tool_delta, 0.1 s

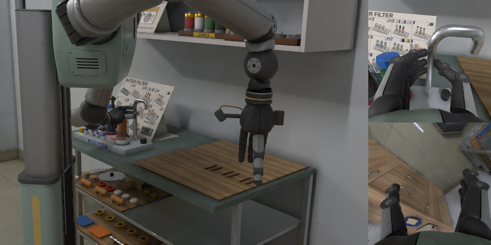R 168 333 970, 0 100 0, 4 0 100, 126, tips 0 -75 145, 23 74 147, 0 74 147, -23 74 147. L -226 450 2030, 67 0 74, 74 0 -67, 12, tips 0 18 144, 23 -12 146, 0 -12 146, -23 -12 146. Base. Camera 614, 1 23 97, 100 -2 0

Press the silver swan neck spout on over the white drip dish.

R500500500i500500500m500500500r500500500 L500500500500500500488t500482492i500509496m500511495r500511495 B500500500
